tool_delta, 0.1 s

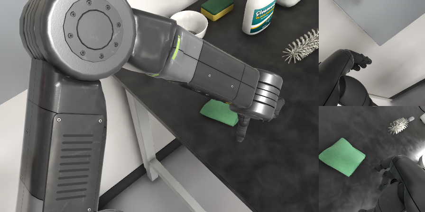R 150 618 400, -6 99 -9, 50 11 86, 50, tips 13 6 124, 21 99 126, 6 43 74, -10 40 66, -21 39 60. L -499 500 184, 0 100 0, 64 0 -77, 96, tips 15 12 123, 21 -106 124, 4 -106 125, -13 -107 122, -28 -104 102. Camera 1605, -6 80 59, 100 7 0

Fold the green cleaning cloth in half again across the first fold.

R500500500500500500501t500498500i500498500m500500500r500501499l500500500 L500500500
